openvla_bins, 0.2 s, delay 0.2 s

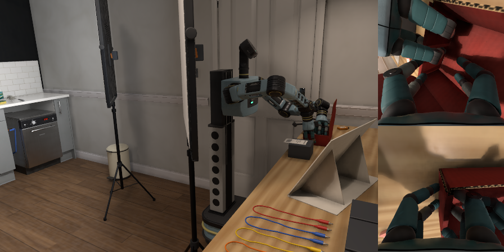R 732 88 1720, 28 92 28, 49 -39 78, 2, tips 19 -8 129, 19 11 131, -19 11 130, -19 -8 130. L 790 62 1725, -23 88 -41, 14 45 88, 60, tips 19 36 132, 19 -40 131, -19 -37 131, -19 36 131. Base. Camera 1392, -4 -97 -25

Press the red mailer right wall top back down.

128 128 128 128 128 128 0 128 128 128 128 128 128 128 128 128 128 128 128 128 129 129 128 128 128 114 128 128 128 128 129 128 128 128 128 128 128 128 128 128 128
